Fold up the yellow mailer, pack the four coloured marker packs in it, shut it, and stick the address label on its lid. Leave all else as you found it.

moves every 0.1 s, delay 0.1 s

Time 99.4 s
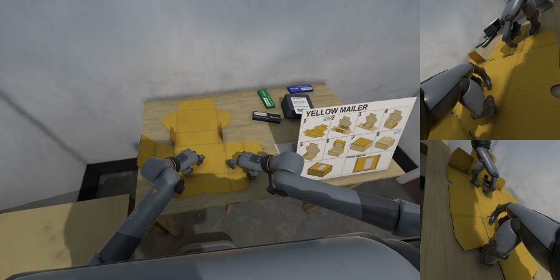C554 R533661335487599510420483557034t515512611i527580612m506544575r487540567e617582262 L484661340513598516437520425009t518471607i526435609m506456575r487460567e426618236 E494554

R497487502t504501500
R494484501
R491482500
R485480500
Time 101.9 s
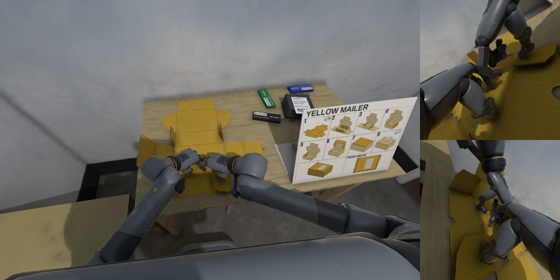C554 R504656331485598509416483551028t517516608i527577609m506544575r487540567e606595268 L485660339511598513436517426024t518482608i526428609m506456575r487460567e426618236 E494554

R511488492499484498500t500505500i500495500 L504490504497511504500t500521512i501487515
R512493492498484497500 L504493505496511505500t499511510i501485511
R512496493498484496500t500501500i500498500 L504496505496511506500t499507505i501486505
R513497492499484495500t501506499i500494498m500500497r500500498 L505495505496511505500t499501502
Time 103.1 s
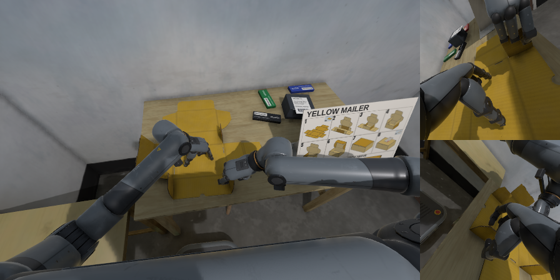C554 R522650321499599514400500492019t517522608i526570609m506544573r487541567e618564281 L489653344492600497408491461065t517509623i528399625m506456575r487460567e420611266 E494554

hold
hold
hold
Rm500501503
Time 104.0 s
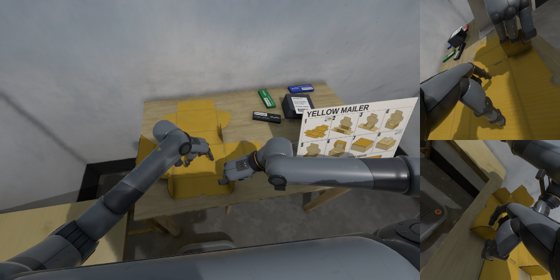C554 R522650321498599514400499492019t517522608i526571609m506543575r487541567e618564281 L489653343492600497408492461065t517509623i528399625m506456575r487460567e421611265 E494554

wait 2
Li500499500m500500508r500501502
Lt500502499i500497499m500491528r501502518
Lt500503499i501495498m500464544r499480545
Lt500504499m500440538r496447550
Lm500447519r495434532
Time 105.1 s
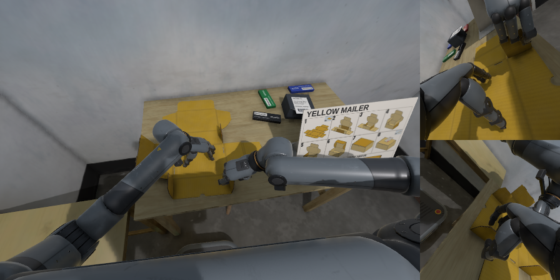C554 R522650321498599514400499492019t517522608i526571609m506544575r487541567e618564281 L489653343492600497408492461096t517513622i529398625m506394625r482396621e421611265 E494554

L500513498t500494502i500501501m500503500
R500504499m500501503 L500518497t499500500i500499500m500501500r500501500
R499504498 L501516498t500499500m500501500r500501500
R499505497 L500514499t500499500m500501500
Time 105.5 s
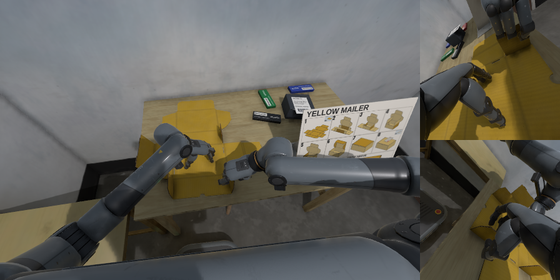C554 R522650321498599514400499492019t517522608i526571609m506544574r487541567e618564281 L490657343493600497408492461095t517510623i529399625m506398624r482397621e421612264 E494554

R498505497 L498515499r500501500
R498503500m500500499 L497514499
Rm500499498 L497514499m500499502
hold
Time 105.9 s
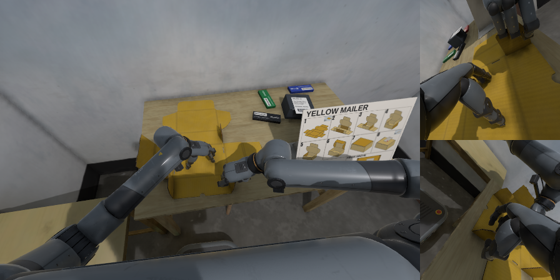C554 R522651320498599514400500492019t517522608i526571609m506545576r487541567e618566281 L490658344496600500408496461093t517508623i529399625m506399623r482398621e421612264 E494554

hold
Rt500504500i499496500 Li500500499m500498503
Rt500505500i499495500
Lm500497503
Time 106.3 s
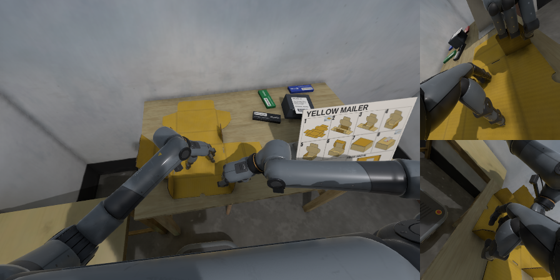C554 R522651320498599514400500492016t517523608i526568609m506544575r487541567e618566281 L490658344496600500408497461093t517508623i529399625m506400623r482398621e421612264 E494554

Ri499495500
Rt500502500i499495500 Li500499500m500496503
Rt500502500i499495500 Li500500501
Rt500503500i499495500
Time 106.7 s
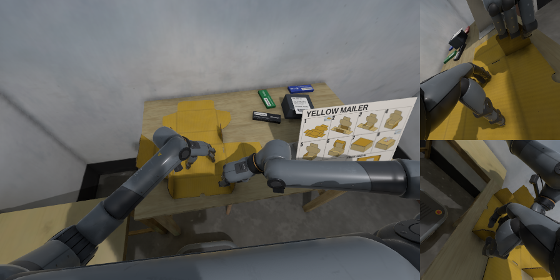C554 R522651320498599514400500492009t517527608i525562609m506544575r487541567e618566282 L490658344497600500408497461093t517508623i529398624m506400624r482398621e421612264 E494554

Rt500503500i499495500 Lm500495502
Rt500503500i499495500
Rt500503500i499495500
Rt500504500i499495500 Lm500494501
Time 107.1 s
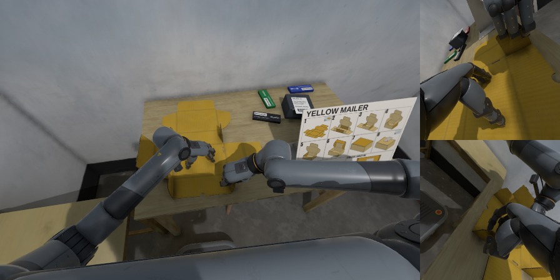C554 R522651320498599514400500492003t517531608i525556609m506544575r487541567e618566282 L490657344497600500408497461093t517508623i529399625m506400625r482398621e421612264 E494554

Rt500504500i499495500
Rt500505500
Rt501502499i500498499 Lm500494501
Rt502510494i500491493m500500497r500500498 Lm500493501
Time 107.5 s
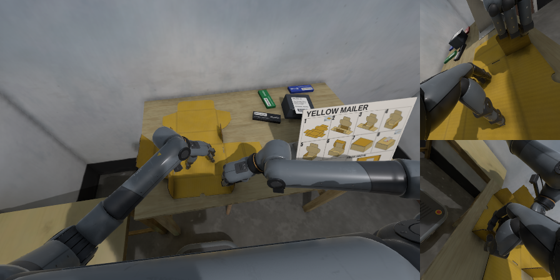C554 R522651320498599514400500492000t517535608i524551609m506544575r487541567e618566282 L490657344497600500408497461093t517508623i529399625m506399625r482398621e421612264 E494554

Rt503518489i499484487r500500497
R500500504t504521487i499481484m500500497
R499496507m500500497r500500497
R499493511t504522487i499480484m500500497r500500497
R498490517m500500497r500500497
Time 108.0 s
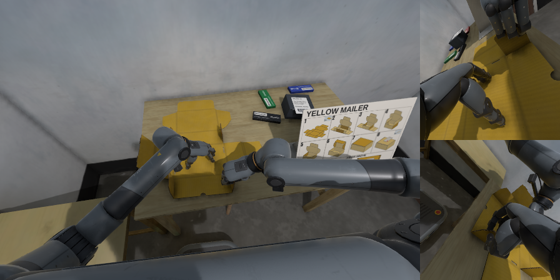C554 R521649322498599514400499493000t517535608i524550608m506545571r487541563e618565283 L490658344497600500408497461095t517508623i529399625m506396625r482398621e421612264 E494554

R498488523m500500497r500500497
R497489528 Lm500500501
R497492533i499482485m500500497r500501497 Lm500502501
R497498536 Lm500504502
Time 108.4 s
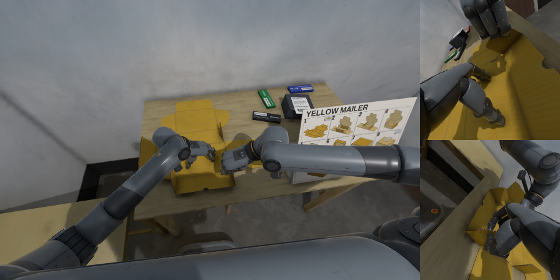C554 R520645332498599513400499493000t517535608i524549608m506545568r487541559e615564288 L490658344496600501408497460096t517508623i529398625m506391624r482398621e421613264 E494554

R497504536i499483486m500500497r500501498 Lm500506502
R498509532 Lm500507502
R499512528m500500497r500501499 Lm500509502
R500513523 Li500500499m500510503
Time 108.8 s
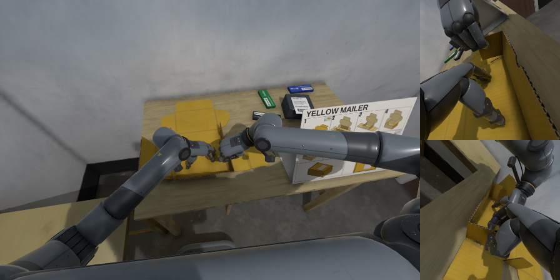C554 R519647344498599513400499492000t516536608i524549608m506545565r487542557e610567294 L490658344497600500408497460096t517508623i529399625m506392623r482398621e421613263 E494554

R500512518 Lm500511503
R500508511 Lm500512503
Lm500512503
Lm500513503
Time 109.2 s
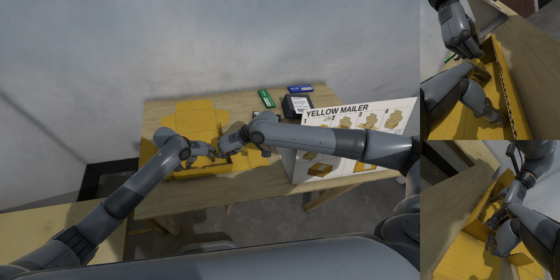C554 R518650348498599513400499492000t516536608i524549608m506545563r486543557e608569296 L490658344497600500408497460096t517508623i529399624m506393623r482398621e421613264 E494554

R501502503501500499500 Li500500501m500514503
Lm500515504
Lm500516503
R500501502500500500500 Lm500517503
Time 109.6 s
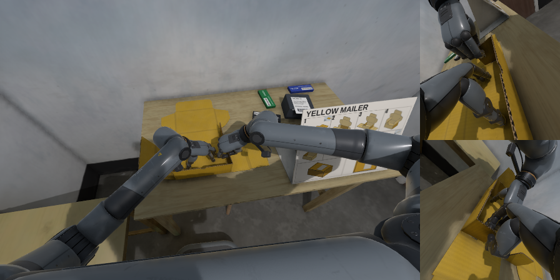C554 R518650348498599514400499493000t516536608i524549608m506545563r486543557e608569296 L490658344497600501408497460096t517508623i529398625m506394624r482398621e421613264 E494554

Lm500518503
Lm500518503
Lm500519503
Rt504516491i499487491
Rt501505498i499496498 Lm500520502
Rt500499500i500501500
Rt500498500 Lm500521502
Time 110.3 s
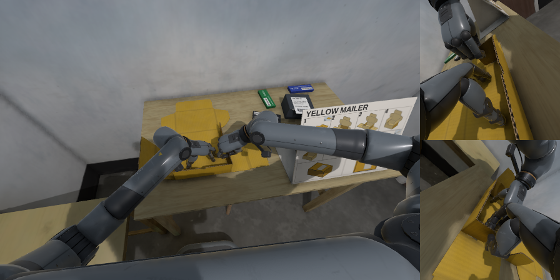C554 R518649348498599513400499493000t515535608i524549608m506545563r486543557e608569296 L490658344497600501408497460095t517508623i529399625m506395624r482398621e421613264 E494554

Rt500498500i500502500
Rt500498500i500502500 Lm500521502
Rt501494499i501509500m500499502r500499502 Lm500521502
Rt501490500i501514501m500500506r500499505 Lm500522502
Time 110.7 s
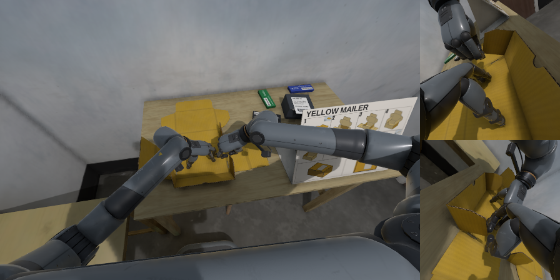C554 R518650348498599514400499493001t516532608i525553608m506545564r487542557e608569296 L491658344497600501408497461095t517508623i529399625m506396624r482398621e421613263 E494554

Rt501487501i502518501m500500506r500498506
Rt501490501m500500506r500499506
Rt501496500m500500505r500499505 L494514495495500506500m500523502
Rt500501499m500499505
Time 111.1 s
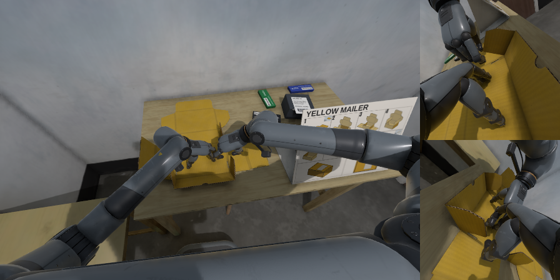C554 R518650348498599514400499493022t517519608i526571609m506544572r487540565e608569296 L491658344497600501408497460094t517508623i529399625m506396624r482398621e421613263 E494554

R499500505t500502499
R499496521501499500500m500500502
R498493538502498500500
R497496547503498500500 Lm500517501
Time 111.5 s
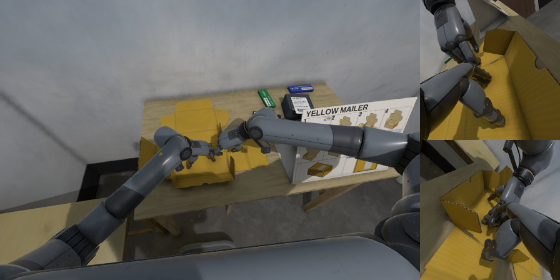C554 R518648356498599515400499491020t517521608i526571609m506544575r487540566e605569299 L491657344496600501408497460092t517508623i529399625m506401625r482398621e421613264 E494554

R496501549503498500500 Lm500516501
R495502550502498500500
R494503550502498500500 Lm500515502
R495509547503499500500 Lm500514502
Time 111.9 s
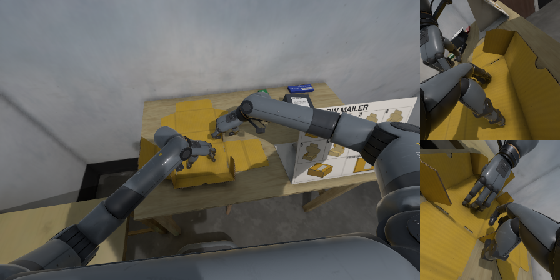C554 R517648375497598518401499488020t517521608i526571609m506544575r487540566e596572306 L491657344496600500408497460092t517508623i529399625m506402625r482398621e421612264 E494554

R497514538 Lm500513502
R499511522502500499500 Lm500513502
Lm500513502
R503509503500500499500 L495515497m500513501
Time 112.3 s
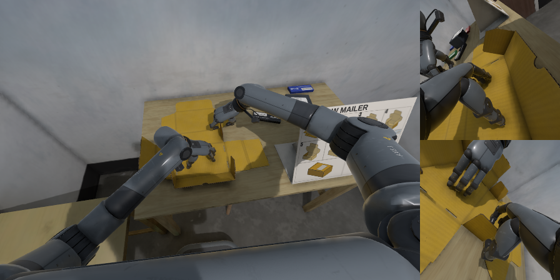C554 R515650388496598521401499487020t517521608i526571609m506544572r487540566e584575313 L491657345496600501408497460093t517508623i529399625m506400625r482398621e421613264 E494554

hold
Rm500500504 Lm500512501
hold
Rt500501500i500499500m500500504 Lm500511502
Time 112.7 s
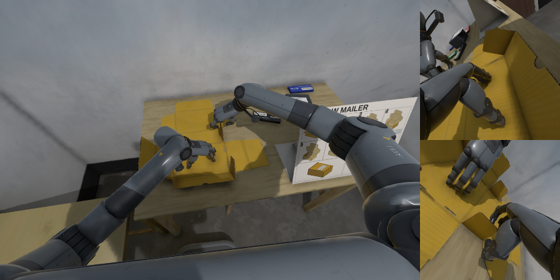C554 R515650389496598522401499487020t517521607i526571609m506543573r487540566e583575313 L491658344496600500408497460093t517508623i529399625m506400624r482398621e421613264 E494554

Rt500505500i499495500m500500503
Rm500500502 Lm500511502
Ri499495500 Lm500510503
Rt500502500i499495500
Ri499495500
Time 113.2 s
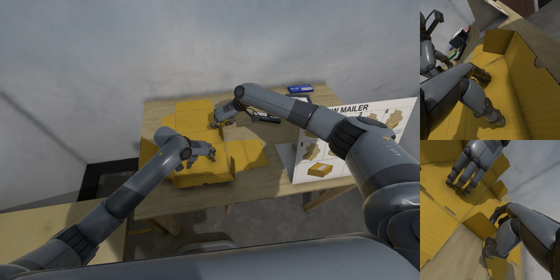C554 R515650389496598522401499487012t517526608i526566609m506543573r487540566e583575313 L491658344496600500408497460093t517508623i529399625m506400624r482398621e421612264 E494554

Rt500502500i499495500 Lm500510502
Rt500503500i499495500 Lm500510502
Rt500504500i500497500 Lm500509502
Rt500504500i500500499
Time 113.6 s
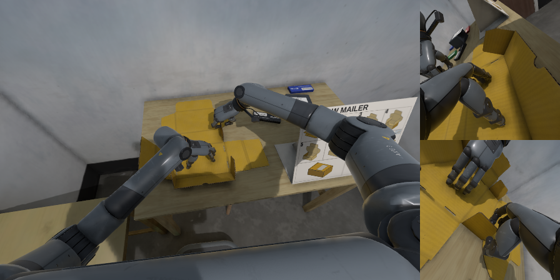C554 R515650389496598522401499487006t517529608i525560610m506543572r487540566e583575313 L491657344496600500408497460093t517508623i529399625m506399625r482398621e421612264 E494554

Rt500503500
Rt500503500
Rt500503500 Lm500508503
Rt500504500
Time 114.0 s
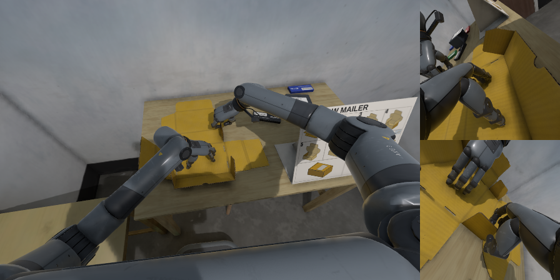C554 R515650389496598522401499487002t517533608i525561609m506543572r487540566e583575313 L491657344496600500408497460093t517508623i529399625m506399625r482398621e421612264 E494554

Rt500504500
Lm500508502
Rt500503500 Lm500507502
Rt500503500
Rt500503500
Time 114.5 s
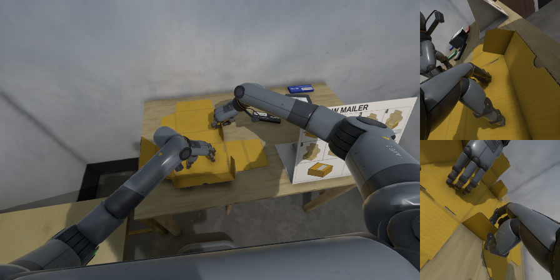C554 R515650389496598522401499487000t517537608i525561609m506543572r487540566e583575313 L490657344496600500408497460093t517508623i529399625m506399625r482398621e421612264 E494554

Rt500503500
Rt500504500
Rt501502498i500496498m500501502
Rt502508494i499490495m500501500r500500498 Lm500506502
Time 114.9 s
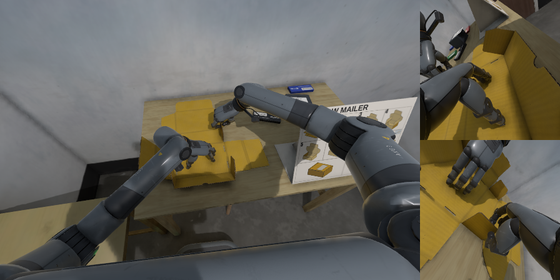C554 R515650389497598522401499487000t517541608i525561609m506543572r487540566e583575313 L490657344496600500408497460093t517508623i529399625m506399625r482398621e421612264 E494554

Rt503514489i499483490m500500498r500500497
Rt503516489i499482488m500500497
Rm500500497r500500497
Rt503518489i498481488m500500497r500500497 Lm500506502
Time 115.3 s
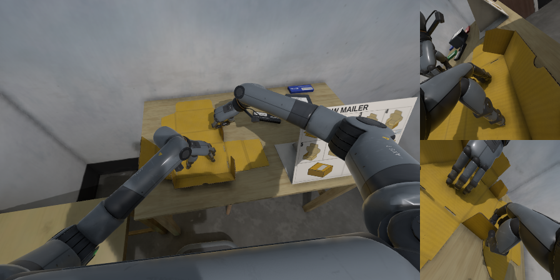C554 R515651389497598521401499487000t518543605i525559608m506544569r487540563e583575313 L490657344496600500408497460093t517508623i529399625m506399625r482398621e421612264 E494554

R502506496500499499500t503517489m500500497
R501504493502499500500m500500497r500500497e510497496
R502501489505499500500
R503498486507499500500 L496514497m500505502
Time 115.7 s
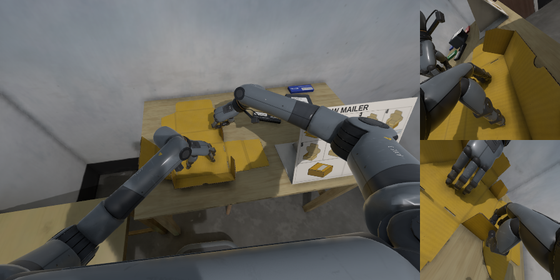C554 R515650388496597524401499488000t517543606i525558608m506544565r487540560e587574311 L491658344496600500408497461093t517508623i529399625m506399624r482398621e421612263 E494554

R504497481508499500500m500501498r500501498
R504497477510499501500
R504500473511499501500 Lm500505503
R505503470511498501500i499481485r500501499
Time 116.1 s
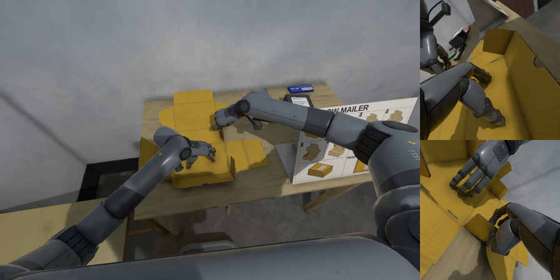C554 R516646382495592539401499489000t516543605i525558609m506544563r487541558e598572304 L491658344496600500408497461093t517508623i529399625m506399624r482398621e421612263 E494554

R505507468511498501500 Lm500504503
R505511468511498501500
R504514471510498501500
R503517475509498501500
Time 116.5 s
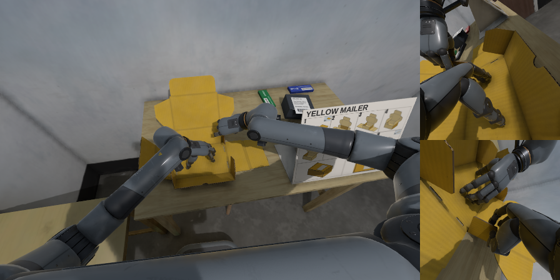C554 R518645372492582556401499488000t516543604i525559610m506545563r487542557e607576293 L490658344496600500408497461094t517508623i529399625m506398625r482398621e421612264 E494554

R502518479508499500500
R502518483507499499500
R501516488505499499500
R501515492504499499500
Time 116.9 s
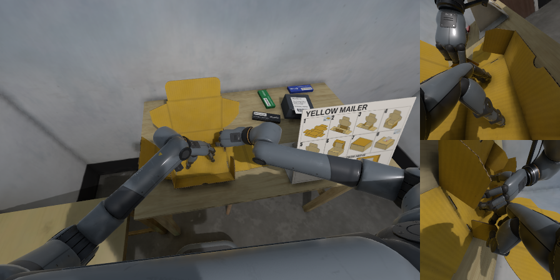C554 R519648365491574567401499488000t517543604i525559609m506545563r487542557e609585282 L490658345496600500408496460094t517508623i529399625m506398625r482398621e421613264 E494554

R500512495502499499500
Lm500504502
hold
Ri498481487r500501500
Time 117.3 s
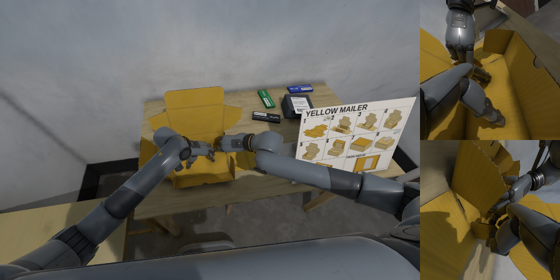C554 R519649364491572569401498488000t517542605i525558609m506545563r487542557e609587279 L490658344496600500408496460094t517508623i529399625m506398625r482398621e421613264 E494554

hold
Le491493510
Le477484520
Le471476526
Lm500503502e473472528
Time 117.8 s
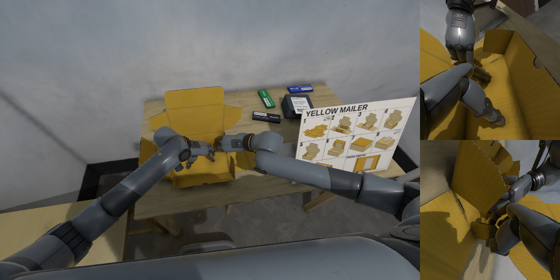C554 R519649364491572569401498488000t517542605i525558609m506545563r486543557e609586279 L490657345496600500408496460093t517508623i529399625m506399625r482398621e412606270 E494554

Le477469529
Le481468529
Le486468529
Lm500502502e490467529
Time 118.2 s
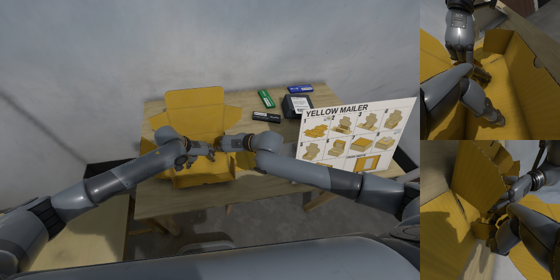C554 R519649364491572569401498488000t517542605i525558609m506545563r486543557e609587279 L490657345496600500408496460093t517508623i529399625m506399625r482398621e403593281 E494554

Le494467528
L496514497t500498501m500503502r500502500e498467527
L497503494498498503500t500491501i500505500m500507501r501507500e495476515
R498506501 L499488490500495501500t500486500i499511500m500512500r501512500
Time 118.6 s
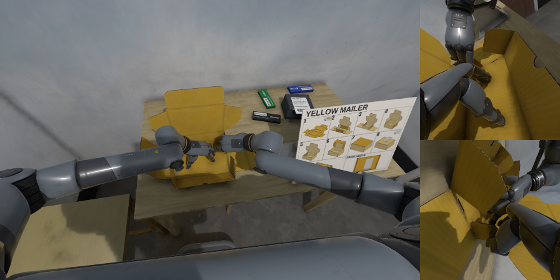C554 R519649364491572569401498488000t517542605i525558609m506545563r486543557e609587279 L490657344495600500408496460093t517507624i529399625m506398625r483399621e399580289 E494554

L503481486504492497500m500511499r501512500
L506482484508489494500t500492499i499508499m500509499r501512500
R500503498498499499500 L507487480510487492500t500490500i499510500m500511500r501512500
L508488481510487492500t500486500i499511500m500512500r501512500
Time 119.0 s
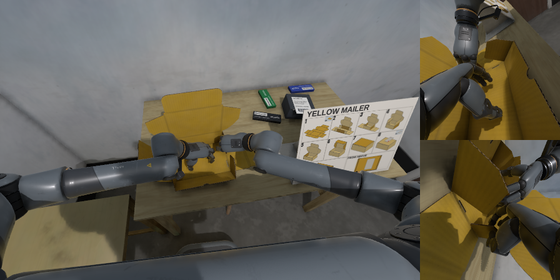C554 R519650363490572568401499488000t516543605i525557609m506545563r486543557e609586279 L492650337501600508415506448064t517493623i527412625m506412624r484415621e394587276 E494554

L507489482510487491500t500487500i499511500m500512500r501512500
R500503499499500499500 L508489482511487491500t500490500i499511500m500512500r501512500
R500502499498500498500t505518489i499483488 L508488481512487491500t500491500i499513500m500512500r501512500
R499502499 L507488481512487491500t500491500i499513500m500512500r501511500
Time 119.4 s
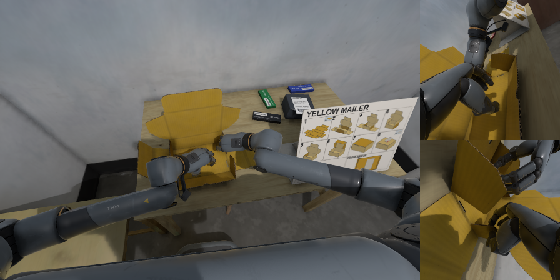C554 R519650364490573567401498488000t516543605i525558609m506545563r486543557e609585280 L495645330511596525428525435035t517478624i526426625m506428625r485430621e396600255 E494554

L507489481511487492500t500490500i499507500m500505500r500505500
L507490481511487492500t500497500i499507500m500505500r500504500
R500503499498500499500 L508491482511487491500t500497500m500504500
L508493482511487491500t500497499i500504499m500502500
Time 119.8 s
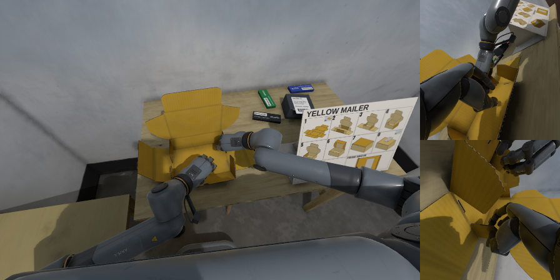C554 R519650364491574566401499488000t516543605i525558609m506545563r486543557e609584281 L499640322517589543446545428016t517470624i525438625m506437625r486438621e407610229 E494554

R500502499 L508496482512487491500t499500500i500501499m500501500e544505436
R500503499499499499500 L508500482512487491500t500498499i500501499m500501499e537498449
R499502499 L509509481511487492500t501493498i500504499m500503499e521496471
R499502499498500499500 L509517482510487492500t501487496i499507498m500504498
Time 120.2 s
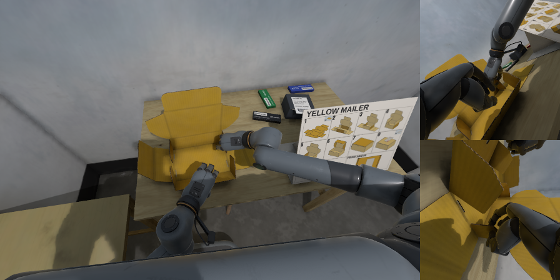C554 R519649364491575566401499487000t516543605i525558609m506545563r486543557e609583282 L501637316518579558465561429012t517468623i525440624m506439625r486440621e419610211 E494554

L507526487510490492500t501489497m500503499
L505537492508493493500t499505502i500495501m500498501
Rt504518488 L502531497504495495500i500494502
L501513499501498498500
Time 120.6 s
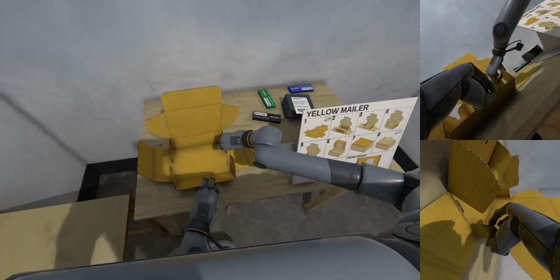C554 R519649364491576565401499488000t516543605i525558609m506545563r486543557e609583282 L505650310515568572485574434003t517461622i524443624m506441624r486440621e421612215 E494554

L500503500500500500500
hold
hold
L501501506499498500500
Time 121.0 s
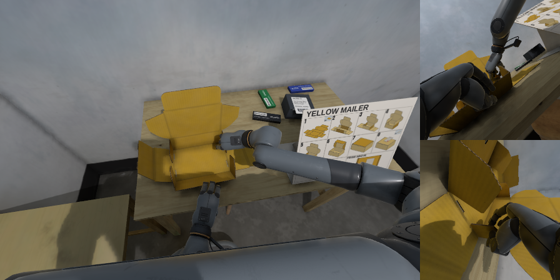C554 R518649364491576565401499488000t516543605i525558609m506545563r486543557e609583282 L505652310515567573486574435010t517466623i525440625m506440624r486440621e420612215 E494554

L503502513499495500500
L502500518500495500500
L500497519500497500500
L498496520m500498501
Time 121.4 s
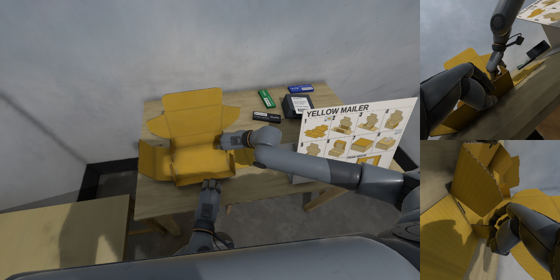C554 R519650365491576565401499488000t516543605i525558609m506545563r486543557e609583283 L505651315511566574490575435010t517466623i525440625m506441624r486440621e425614217 E494554

L497497520
L496498521m500499501e506503505
Rt505518487i498483489 L496497519e505503505
L497496518r500499500
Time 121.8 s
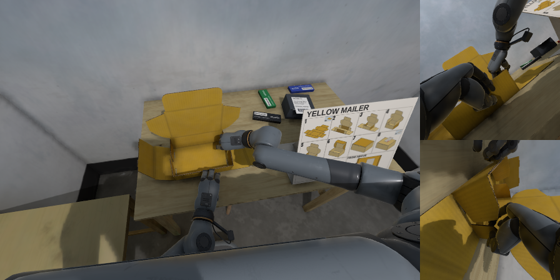C554 R519650364491576564401499488000t516543605i525558609m506545563r486543557e609583282 L504649322510567574490575434011t517466623i525440625m506439625r486441621e427616219 E494554

L497496519m500501500
L497498514r500498501
Lm500498501r500496501
Lr500495502
